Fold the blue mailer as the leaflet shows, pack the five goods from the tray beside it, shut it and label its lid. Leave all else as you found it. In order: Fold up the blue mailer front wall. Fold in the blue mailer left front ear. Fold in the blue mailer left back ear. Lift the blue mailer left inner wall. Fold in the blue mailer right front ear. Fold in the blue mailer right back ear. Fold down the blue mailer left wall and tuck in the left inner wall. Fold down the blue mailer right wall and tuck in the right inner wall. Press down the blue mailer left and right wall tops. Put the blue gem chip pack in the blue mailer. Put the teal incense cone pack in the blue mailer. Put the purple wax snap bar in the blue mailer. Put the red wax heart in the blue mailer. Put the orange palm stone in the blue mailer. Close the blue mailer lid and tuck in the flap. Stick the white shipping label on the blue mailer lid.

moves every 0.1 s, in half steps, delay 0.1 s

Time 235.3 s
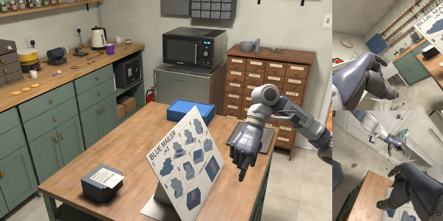C526 R557634428497600498441497420051t515501625i515592625m506544574r490541566l478539560e633627444 L507652375433567532561574472051t515498625i515408625m507457574r490459566l479461560e591657284

B499520500
B500515500
B500511500
B500506499
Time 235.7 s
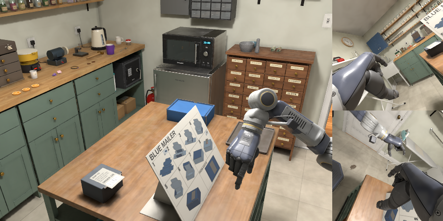C526 R553634420497600498441497419051t515501625i515592625m506544574r490541566l478539560e629627436 L503652368433567532561574473051t515498625i515408625m507457574r490459566l479461560e587657276

B501503498
B503505494
B507512487
B512520479
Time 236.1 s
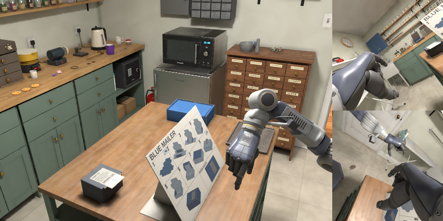C526 R553634421497600498440496420051t515501625i515592625m506544574r490541566l478539560e628627434 L502652369433567532561574471051t515498625i515408625m507457574r490459566l479461560e585657275

B516527471
B520532464
B524538458
B528543453
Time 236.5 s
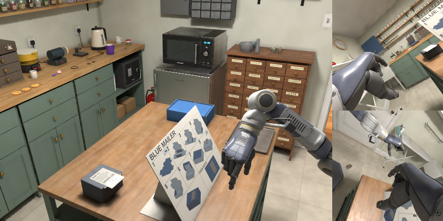C526 R548634420497600498431497428051t515501625i515592625m506544574r490541566l478539560e625627425 L492652374437567540557574465051t515498625i515408625m507457574r490459566l479461560e564657272

B530547447
B533550443
B535554439
B537556437
